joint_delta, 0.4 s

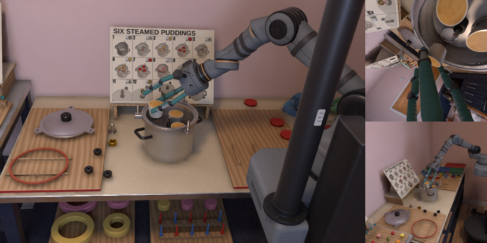R joints 39 -81 55 86 -66 -31 148, 559 413 202, 20 76 -62, -15 -60 -79, 63. Torso joints 808. Base. Camera -600 474 864, 83 -12 -54, -10 -99 7

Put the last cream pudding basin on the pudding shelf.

R524475566464562489438496 B500500500
